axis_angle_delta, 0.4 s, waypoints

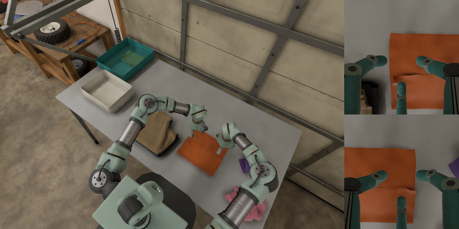R 598 -86 889, 9 0 -100, -50 -86 -5, 59, tips 0 -37 147, 33 18 146, -33 19 147. L 600 100 888, 9 0 -100, 49 -87 5, 59, tips 0 38 147, 33 -19 147, -33 -19 146. Base. Camera 30 -130 1959, 45 33 -83, 58 -81 0

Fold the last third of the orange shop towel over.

right position: 5.1 0.2 -2.6; rotation: 0.01 1.00 -0.01 2.9; thumb: 0.0 0.0 0.0; index: 0.0 0.0 0.0; middle: 0.0 0.0 0.0
left position: 5.5 -0.4 -2.7; rotation: 0.01 1.00 0.00 2.9; gripper: 5.9; thumb: 0.0 0.0 -0.1; index: 0.0 0.0 0.0; middle: 0.0 0.0 0.0
base: 0.0 0.0 0.0
